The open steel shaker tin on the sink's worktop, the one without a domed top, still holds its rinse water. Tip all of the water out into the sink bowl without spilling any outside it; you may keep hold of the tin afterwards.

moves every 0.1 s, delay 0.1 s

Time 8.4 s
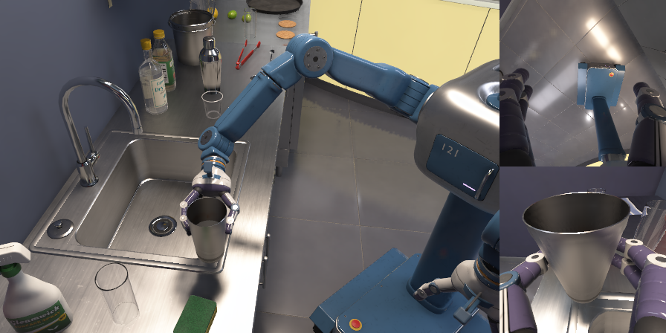C541 R470676401495525403400500505070t500454645i512541647m488540646e536611486 L581661333500600500440500580126t500575645i512426647m488426647e646574382

R479504555501505500500
R480505554501505500500
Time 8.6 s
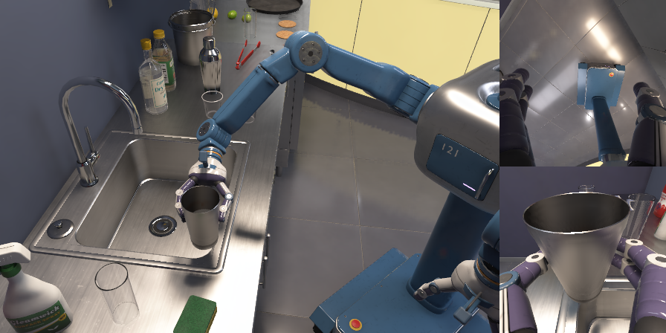C541 R465677412492526404400500509070t500454645i512541646m488540646e535612494 L581661333500600500440500580126t500575645i512426647m488426647e646574382

R482505551500504500500
R485505544500503500500
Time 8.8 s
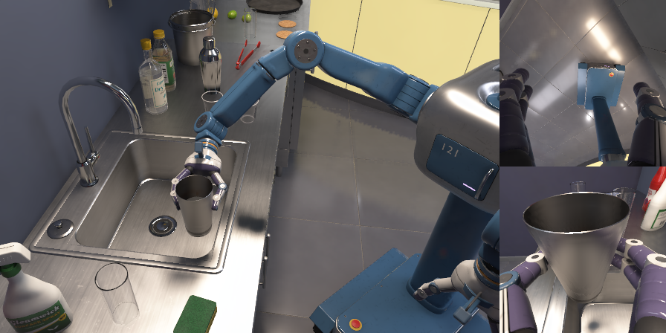C541 R461678422489526404401500512070t500454645i512541647m488540646e534615502 L581661333500600500440500580126t500575645i512426647m488426647e647574382

R488504537
R492503528
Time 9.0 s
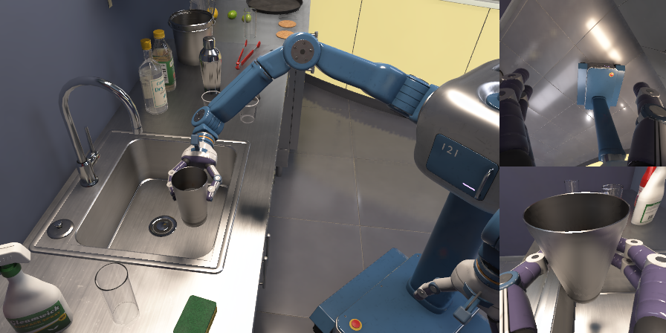C541 R457680431488525404401500513070t500454645i512541647m488540646e533618507 L581660333500600500440500580126t500575645i512426647m488426647e647574382

R495501520
R499499512
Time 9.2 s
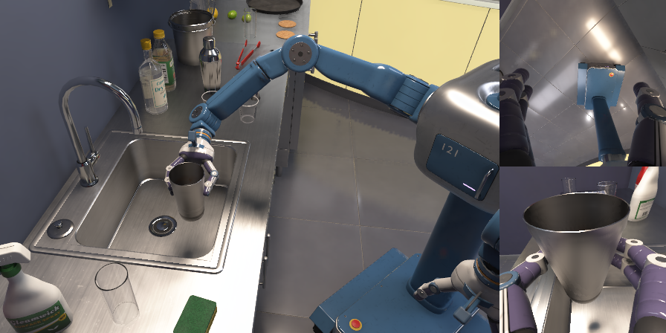C541 R455681436488525404401500513070t500454645i512541647m488540646e533621509 L581661333500600500440500580126t500575645i512426647m488426647e647574382

hold
hold
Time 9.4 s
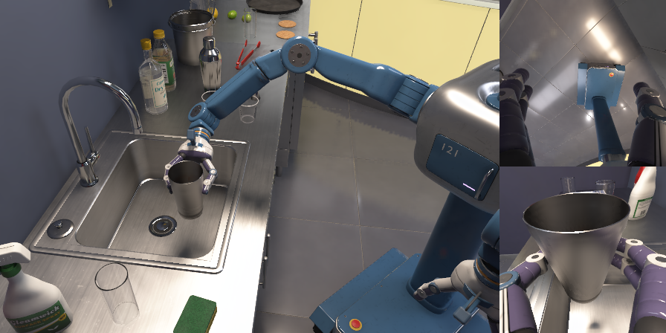C541 R454681437488526404401500513070t500454645i512541647m488540646e533622510 L581661333500600500440500580126t500575645i512426647m488426647e647574382

hold
hold
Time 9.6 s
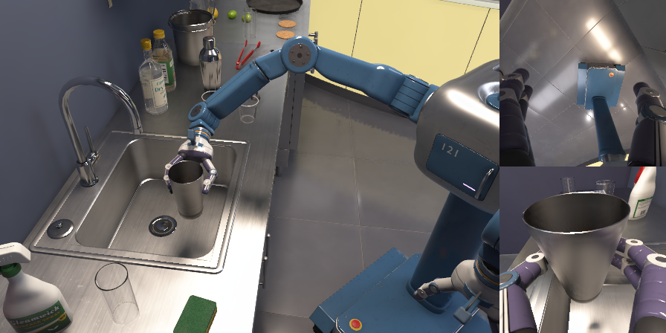C541 R455681437488526404401500513070t500454645i512541647m488540646e533622510 L581661333500600500440500580126t500575645i512426647m488426647e647574382

hold
R504497503
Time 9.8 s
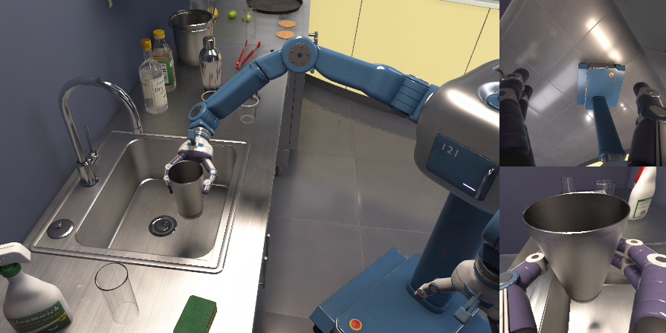C541 R455681437488526404401500513070t500454645i512541647m488540646e533622510 L581661333500600500440500580126t500575645i512426647m488426647e647574382

hold
hold
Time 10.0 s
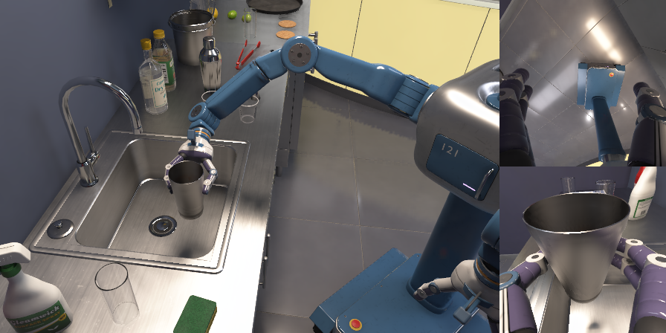C541 R455681437488526404401500513070t500454645i512541647m488540646e533622510 L581661333500600500440500580126t500575645i512426647m488426647e647574382

hold
R502497504500503494500
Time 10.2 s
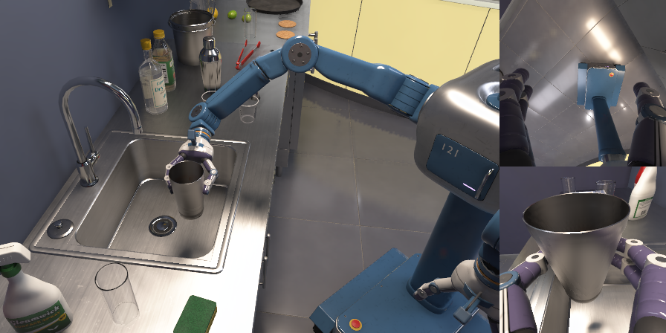C541 R455681437488526404401500513070t500454645i512541647m488540646e533621510 L581661333500600500440500580126t500575645i512426647m488426647e647574382

R502497504499505486500
R503497503497507479500
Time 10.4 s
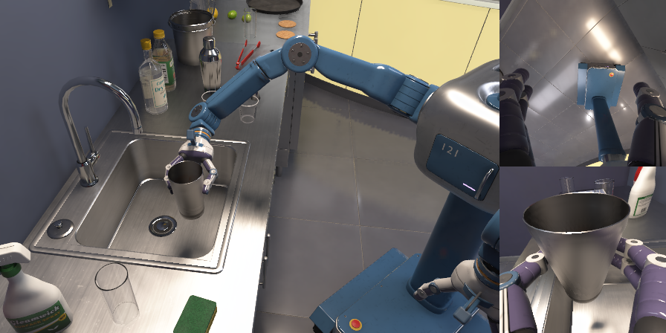C541 R455681437487526404401506515070t500454645i512541647m488540646e533621510 L581661333500600500440500580126t500575645i512426647m488426647e646574382

R503497503497508474500
R503497504496509469500
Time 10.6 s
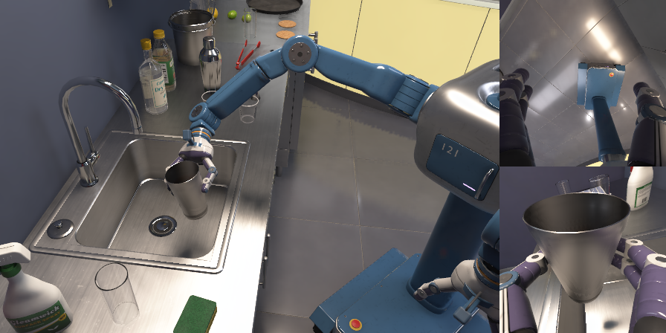C541 R455681437487525404405523519070t500454645i512541647m488540647e533621510 L581661333500600500440500580126t500575645i512426647m488426647e646574382

R503497504496510467500
R503497504496509468500
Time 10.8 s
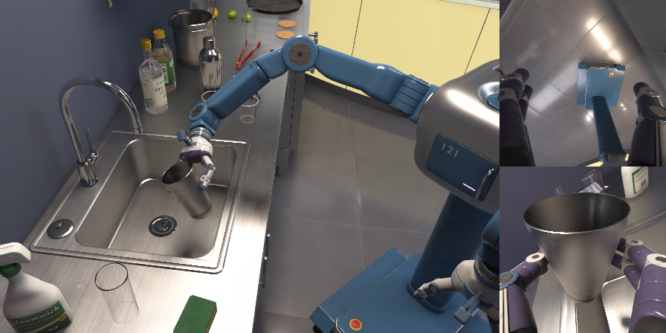C541 R455681437487525404414545524070t500454645i512541647m488540647e533621510 L581661333500600500440500580126t500575645i512426647m488426647e647574382

R502496504496509470500
R502497503497508473500
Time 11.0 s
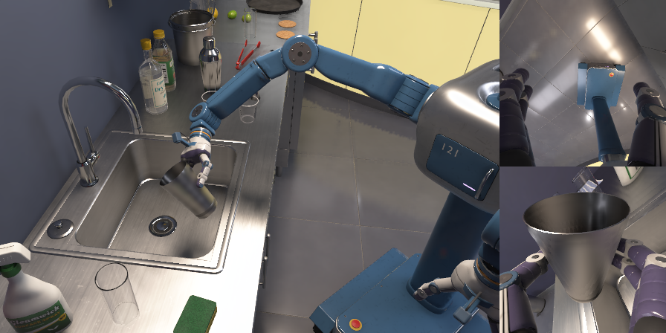C541 R455681437487525404428565527070t500454645i512541647m488540647e533621510 L581661333500600500440500580126t500575645i512426647m488426647e647574382

R503497503497507476500
R503497503498506478500i500477496m500477496
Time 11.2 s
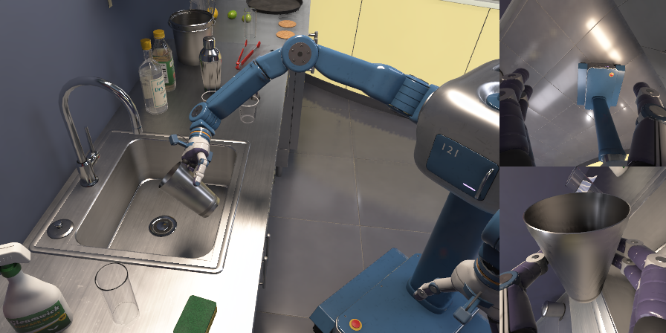C541 R455681437487526404443577528070t500454645i512541647m488540647e533621510 L581661333500600500440500580126t500575645i512426647m488426647e647574382

R503497504498506479500
R503497504498506480500
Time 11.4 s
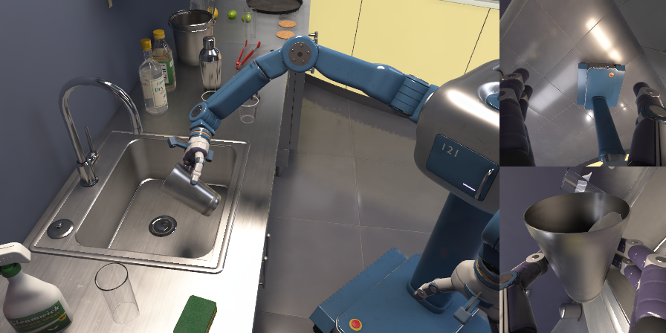C541 R455681437487526404457586529070t500454645i512541647m488540647e533621510 L581661333500600500440500580126t500575645i512426647m488426647e647574382

R503497504497507479500
R502497504497507479500
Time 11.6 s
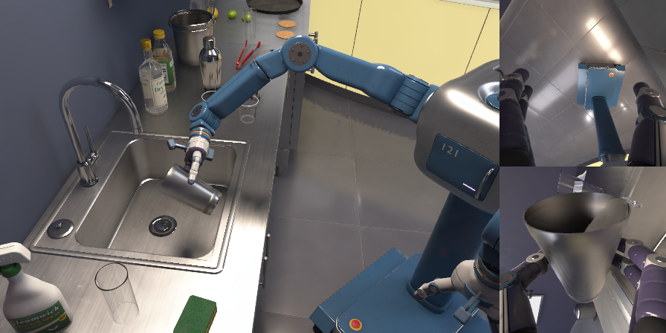C541 R455681437487526404468590529070t500454645i512541647m488540647e533621510 L581661333500600500440500580126t500575645i512426647m488426647e647574382

R502497504498506480500
R503497504498506479500
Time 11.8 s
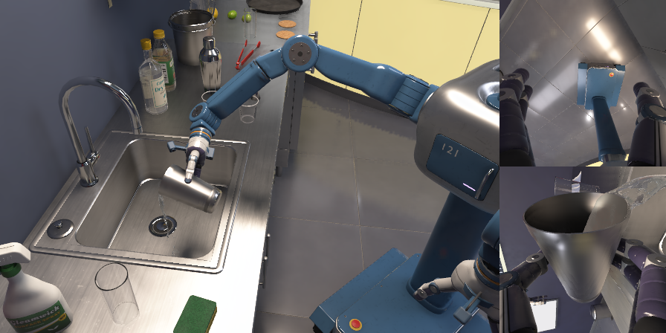C541 R455681437487526404488595527070t500454645i512541647m488540647e533621510 L581661333500600500440500580126t500575645i512426647m488426647e647574382

R503497503497507478500
R503497503497507476500
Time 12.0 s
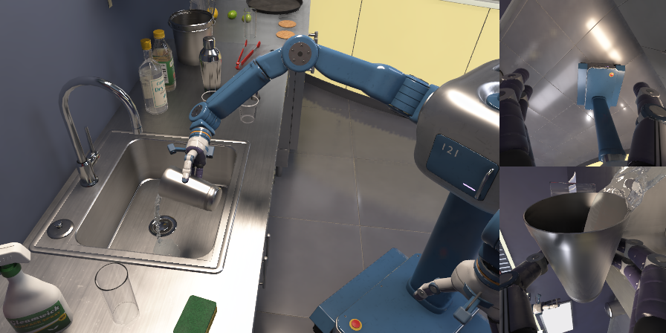C541 R455681437487526404503597526070t500454645i512541647m488540647e533621510 L581661333500600500440500580126t500575645i512426647m488426647e647574382

R502497504497507475500
R502498504497507475500
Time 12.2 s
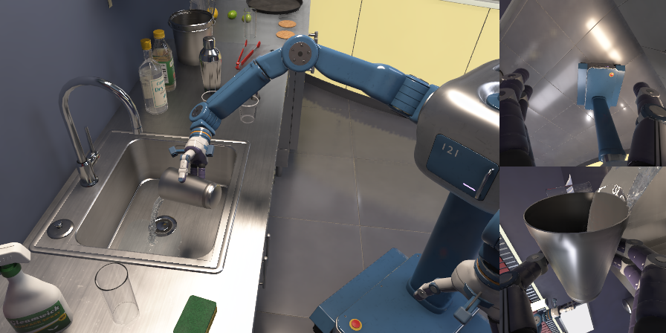C541 R455681437487526404522595523070t500454645i512541647m488540647e533621510 L581661333500600500440500580126t500575645i512426647m488426647e647574382

R502498504497507475500
R503498503497507477500
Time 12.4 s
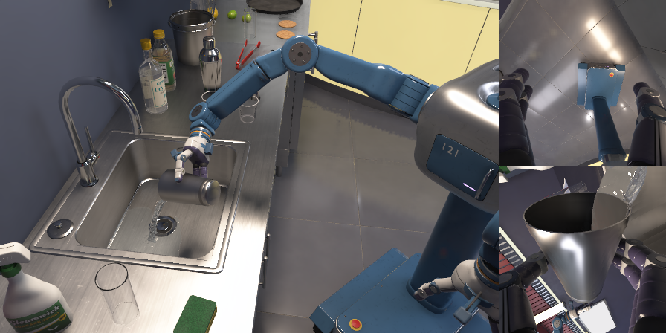C541 R455681437487526404539590519070t500454645i512541647m488540647e533621510 L581661333500600500440500580126t500575645i512426647m488426647e647574382

R503497503498507479500
R503497504499505484500
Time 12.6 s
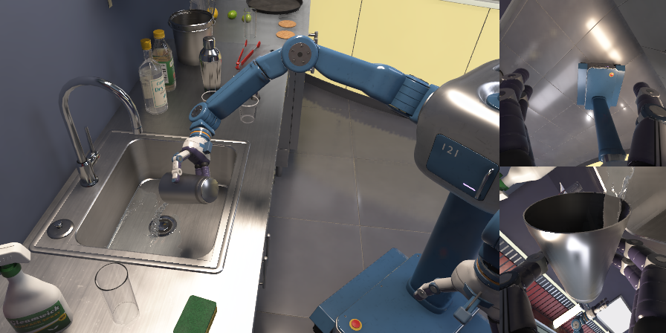C541 R455681437487525404555582514070t500454645i512541647m488540647e533621510 L581661333500600500440500580126t500575645i512426647m488426647e646574382

R502498504499503489500
R502498504499502495500
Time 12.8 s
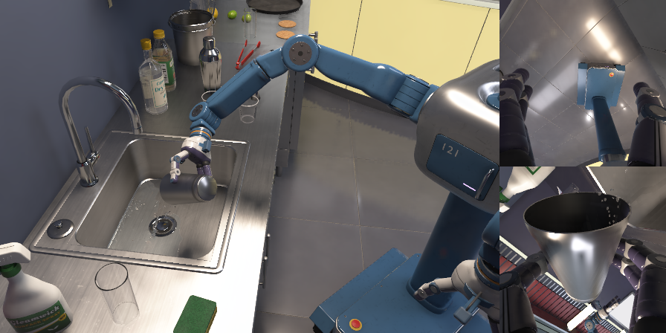C541 R455681437487526404564576512070t500454645i512541647m488540647e533621510 L581661333500600500440500580126t500575645i512426647m488426647e646574382

hold
hold
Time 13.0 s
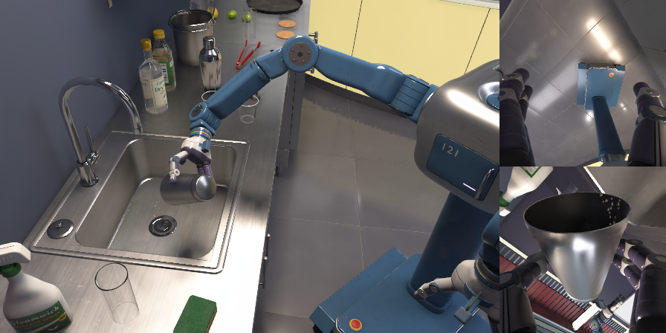C541 R455681437487525404566574511070t500454645i512541647m488540647e533621510 L581661333500600500440500580126t500575645i512426647m488426647e646574382

hold
R502498503502499507500
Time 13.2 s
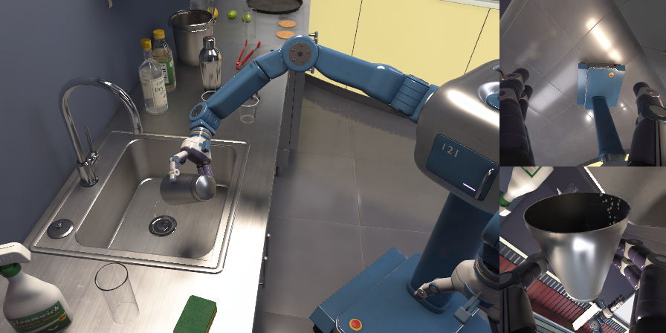C541 R455681437487525404566574511070t500454645i512541647m488540647e533621510 L581661333500600500440500580126t500575645i512426647m488426647e646574382

R502498503503496516500
R503498503504493527500
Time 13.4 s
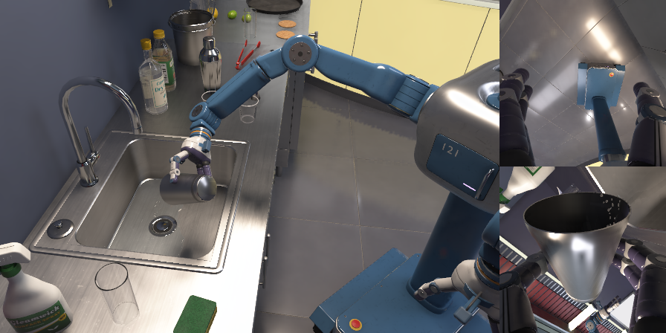C541 R455681437487526404560579513070t500454645i512541647m488540647e533621510 L581660333500600500440500580126t500575645i512426647m488426647e646574382

R503498504505491536500
R502497504505489544500
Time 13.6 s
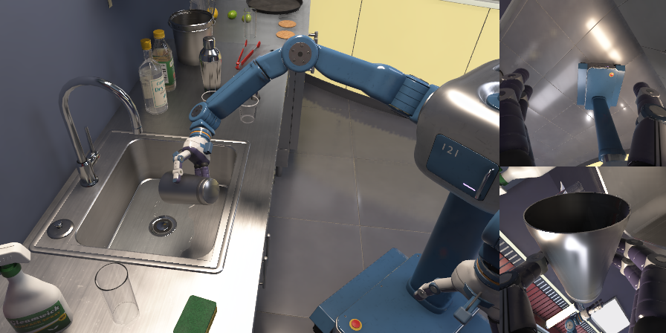C541 R455681437487526404541589519070t500454645i512541647m488540647e533621510 L581661333500600500440500580126t500575645i512426647m488426647e646574382

R502497504506487550500
R502498503507486553500
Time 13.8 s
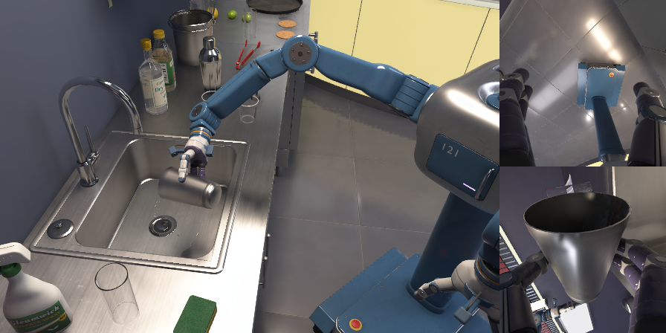C541 R455681437487526404506597525070t500454645i512541647m488540647e533621510 L581660333500600500440500580126t500575645i512426647m488426647e646574382

R502498503507487552500
R503498504507487553500
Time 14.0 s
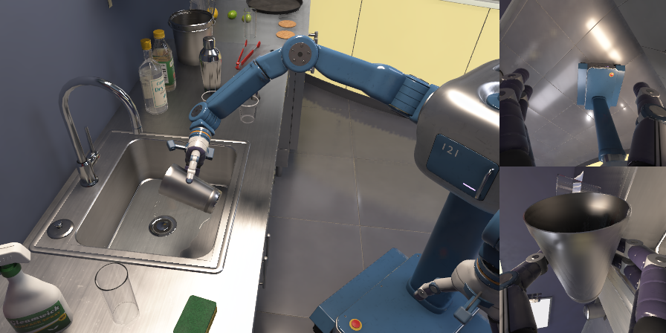C541 R455681437487526404467590529070t500454645i512541647m488540647e533621510 L581661333500600500440500580126t500575645i512426647m488426647e647574382

R503497504507487552500
R503497504507487551500
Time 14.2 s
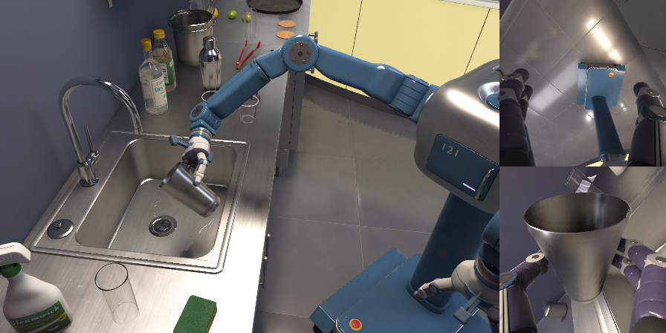C541 R455681437487526404434570528070t500454645i512541647m488540647e533621510 L581661333500600500440500580126t500575645i512426647m488426647e646574382

R502498503506487548500
R502498504505490538500
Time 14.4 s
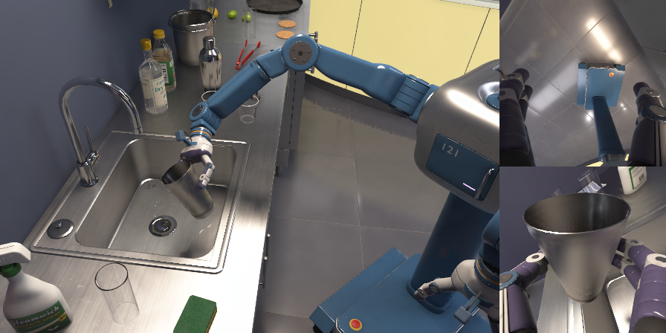C541 R455681437487526404411539523070t500454645i512541647m488540647e533621511 L581660333500600500440500580126t500575645i512426647m488426647e646574382

R502498503504492529500
R502497504503496519500
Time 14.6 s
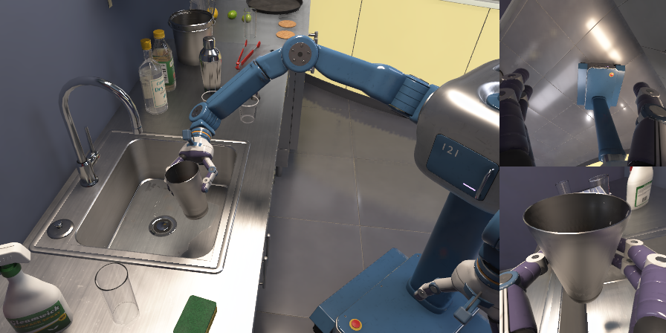C541 R455681437487525404403514517070t500454645i512541647m488540647e533621510 L581661333500600500440500580126t500575645i512426647m488426647e647574382

R503498504502498511500
R503497504
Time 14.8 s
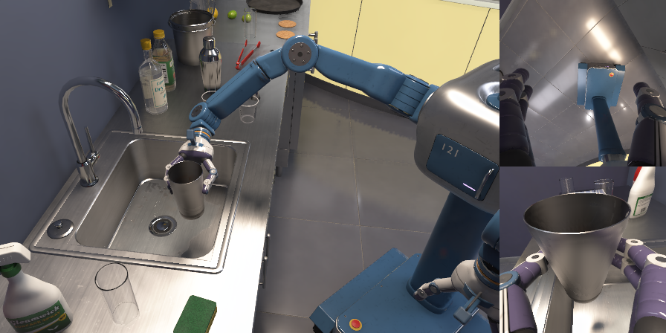C541 R455681437487526404401502514070t500454645i512541647m488540647e533621510 L581661333500600500440500580126t500575645i512426647m488426647e646574382

R502498503500500501500
R502498503
